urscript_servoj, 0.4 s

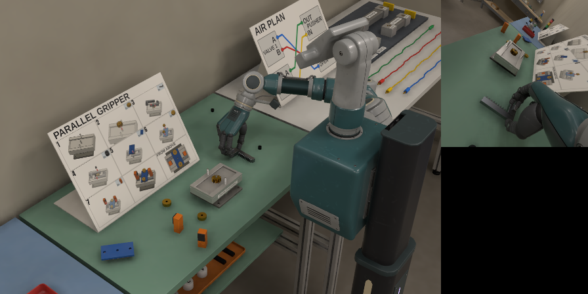R joints 54 57 -58 92 103 -71 -62, 512 -198 18, 1 1 -100, 7 100 1, 30, tips 15 23 124, 24 68 125, 7 68 125, -10 40 62, -21 40 56. Torso joints 624. Base. Camera -443 1046 1162, 51 -63 -59, -78 -63 0
servoj([0.9383, 0.9926, -1.0091, 1.6019, 1.8005, -1.2443, -1.0879])
rq_move(175)
set_thumb([0.015, 0.023, 0.124])
set_index([0.024, 0.068, 0.125])
set_middle([0.007, 0.068, 0.125])
set_ring([-0.010, 0.040, 0.062])
set_little([-0.021, 0.040, 0.056])
set_torso([0.624])
set_base([0.000, 0.000, 0.0000])

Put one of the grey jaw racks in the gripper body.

servoj([0.9555, 1.0009, -0.9991, 1.6220, 1.8053, -1.2589, -1.0557])
rq_move(215)
set_thumb([0.016, 0.043, 0.119])
set_index([0.023, 0.057, 0.123])
set_middle([0.006, 0.058, 0.122])
set_ring([-0.010, 0.041, 0.058])
set_little([-0.021, 0.040, 0.053])
set_base([0.000, 0.000, 0.0001])
